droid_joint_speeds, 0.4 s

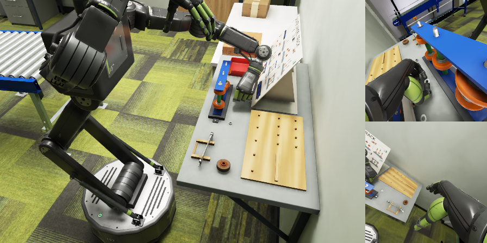R joints 126 37 -70 102 -87 109 -114, 405 -135 1281, 0 0 -100, 100 0 0, 96, tips 15 -12 123, 21 106 124, 4 106 125, -13 107 122, -28 104 102. L joints 77 27 -97 39 133 -87 -88, 521 205 826, -28 0 -96, 14 99 -5, 3, tips 18 -33 107, 18 -58 109, 7 -44 67, -10 -42 60, -21 -40 54. Torso joints 399. Base. Camera 595 -816 1599, -22 71 -67, 96 27 -3

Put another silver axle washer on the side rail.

[0.00, 0.00, 0.00, 0.00, 0.00, 0.00, 0.00, 0.00, 0.000, 0.000, 0.000, 0.000, 0.000, 0.000, 0.000, 0.000, 0.000, 0.000, 0.000, 0.000, 0.000, 0.000, 0.000, 0.19, 0.13, 0.02, 0.25, 0.01, -0.07, 0.20, 1.00, 0.000, 0.000, 0.000, 0.000, 0.000, 0.000, 0.000, 0.000, 0.000, 0.000, 0.000, 0.000, 0.000, 0.000, 0.000, -0.001, 0.000, 0.000, 0.000]
